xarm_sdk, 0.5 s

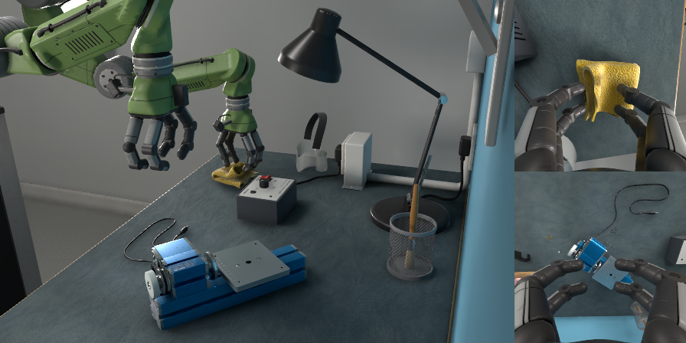R 631 -174 242, 0 0 -100, 0 100 0, 39, tips 18 -29 130, 18 26 130, -18 26 130, -18 -26 130. L 535 320 49, 0 0 -100, -97 26 0, 45, tips 18 30 146, 18 -30 147, -18 -30 147, -18 30 147. Camera 1092 -853 555, -37 85 -38, 92 39 -4
right.set_servo_cartesian([631.4, -173.8, 242.1, -179.9, -0.1, -180.0])
right.set_gripper_position(265)
right.move_thumb(18.4, -28.8, 130.3)
right.move_index(18.4, 26.5, 129.7)
right.move_middle(-18.4, 26.4, 129.7)
right.move_ring(-18.4, -26.5, 129.7)
left.set_servo_cartesian([534.6, 320.4, 48.5, 179.7, 0.0, -105.1])
left.set_gripper_position(300)
left.move_thumb(18.4, 30.2, 146.4)
left.move_index(18.4, -30.3, 146.8)
left.move_middle(-18.4, -30.1, 146.7)
left.move_ring(-18.4, 29.9, 146.5)

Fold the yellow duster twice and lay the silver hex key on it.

right.set_servo_cartesian([631.4, -174.0, 242.1, -180.0, -0.1, -180.0])
right.set_gripper_position(289)
right.move_thumb(18.4, -29.7, 130.3)
right.move_index(18.4, 29.9, 130.2)
right.move_middle(-18.4, 29.9, 130.2)
right.move_ring(-18.4, -29.9, 130.2)
left.set_servo_cartesian([521.6, 309.5, 70.4, 179.8, 0.0, -105.1])
left.set_gripper_position(302)
left.move_thumb(18.4, 30.1, 146.6)
left.move_index(18.4, -30.8, 146.6)
left.move_middle(-18.4, -30.2, 147.0)
left.move_ring(-18.4, 29.6, 146.8)
